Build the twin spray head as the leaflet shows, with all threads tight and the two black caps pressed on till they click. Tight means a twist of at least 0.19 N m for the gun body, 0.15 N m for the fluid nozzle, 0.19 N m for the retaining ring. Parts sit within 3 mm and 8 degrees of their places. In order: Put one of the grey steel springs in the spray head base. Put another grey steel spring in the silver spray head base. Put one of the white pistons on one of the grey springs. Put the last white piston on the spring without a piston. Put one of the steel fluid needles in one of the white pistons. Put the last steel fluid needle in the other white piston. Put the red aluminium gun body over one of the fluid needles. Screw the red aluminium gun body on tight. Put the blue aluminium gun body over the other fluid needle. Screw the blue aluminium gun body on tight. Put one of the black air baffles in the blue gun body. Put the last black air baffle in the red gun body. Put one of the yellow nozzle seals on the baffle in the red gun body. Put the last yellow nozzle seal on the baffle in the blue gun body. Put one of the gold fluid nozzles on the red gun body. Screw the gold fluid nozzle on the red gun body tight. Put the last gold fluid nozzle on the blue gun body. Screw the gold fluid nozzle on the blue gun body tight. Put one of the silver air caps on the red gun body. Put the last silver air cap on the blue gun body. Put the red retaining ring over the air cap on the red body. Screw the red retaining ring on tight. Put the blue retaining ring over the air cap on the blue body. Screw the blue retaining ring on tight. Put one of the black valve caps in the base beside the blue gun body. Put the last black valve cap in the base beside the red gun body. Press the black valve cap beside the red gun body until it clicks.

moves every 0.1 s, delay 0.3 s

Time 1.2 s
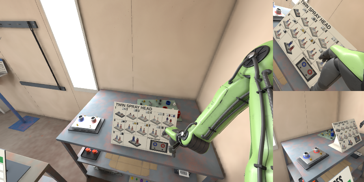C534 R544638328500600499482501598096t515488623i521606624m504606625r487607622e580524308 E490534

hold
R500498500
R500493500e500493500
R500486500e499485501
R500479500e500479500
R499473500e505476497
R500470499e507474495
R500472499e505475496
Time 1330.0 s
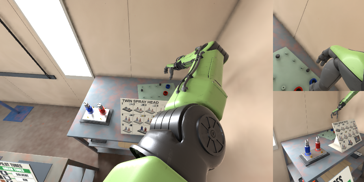C550 R567651418500600499474501597063t515508625i524585625m506586626r490540566e570558338 E448550

R499500500500499500500
hold
hold
hold
hold
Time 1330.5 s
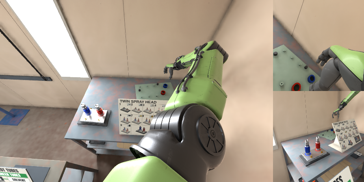C550 R567651418500600499474501596063t515508625i524585625m506586626r490540566e570558338 E448550

hold
R501500499
hold
R502501499
hold
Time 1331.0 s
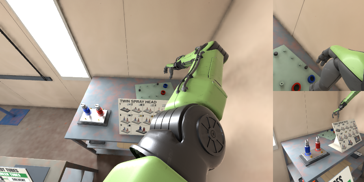C550 R567651418500600499473501596063t515508625i524585625m506586626r490540566e570558338 E448550

R501501499500501500500
hold
hold
hold
hold
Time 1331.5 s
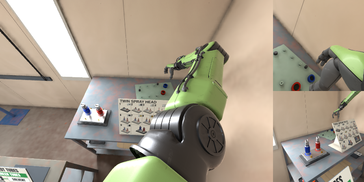C550 R567651418500600499473501596063t515508625i524585625m506586626r490540566e570558338 E448550

hold
R500499500
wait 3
R500501500
R500505500e500505500
R500511500e500511500
R500517500e500517500
R500522500e501521500
R500527500e501524499
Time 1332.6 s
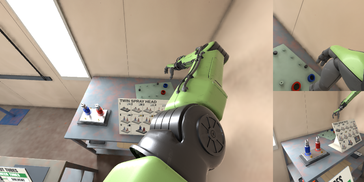C550 R568651418500600499474501597063t515508625i524585625m506586626r490540566e570558338 E448550

R500529500e502524499
R500528501e501524499
R500525502e500523500
R500525502e500523500
R500525502e500523500
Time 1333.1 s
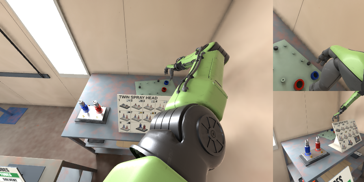C550 R568652417500600500474500597063t515508625i524585625m506586626r490540566e571557337 E448550

R500525502e500523500
R500525502e500523500
R500524502e500523500
R500525502e500523500
R500526502e501524499
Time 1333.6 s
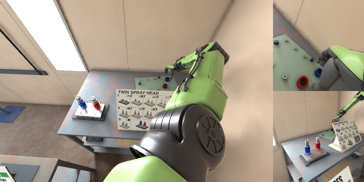C550 R568652418500600500475500597063t515508625i524585625m506586626r490540566e571557337 E448550

R500526501e501524499
R500526502e501523500
R500524502e500523500
R500521502e499522501
R500515502e499519501
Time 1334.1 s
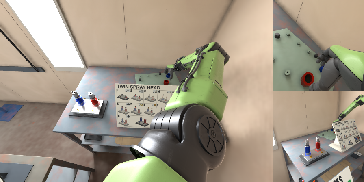C550 R568652417500600500475500597063t515508625i524585625m506586626r490540566e571557337 E448550

R500508501e499511500
hold
R500500499
hold
hold
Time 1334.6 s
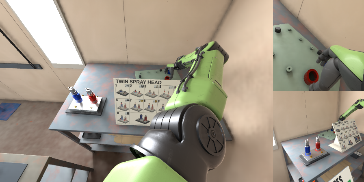C550 R568651418500600499474501597063t515508625i524585625m506586626r490540566e570558338 E448550

hold
R500502500
R500508499e500509500
R500516500e500516500
R499521500e500522500
R499521501e500521500
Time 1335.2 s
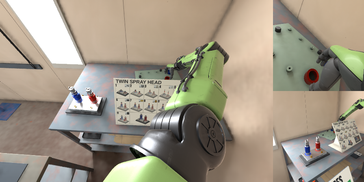C550 R568651418500600499474501597063t515508625i524585625m506586626r490540566e570558338 E448550

R500514500e500514500
R500505500
hold
hold
hold
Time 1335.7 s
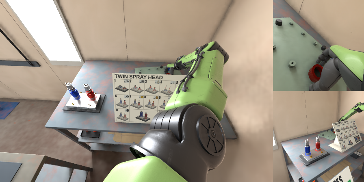C550 R568651418500600499474501597063t515508625i524585625m506586626r490540566e570558337 E448550

hold
Rt500505500i500495500m500495500
hold
Rt500505500i500495500m500495500
Rt500504500i500495500m500495500
Rt500504500i500495500m500494500
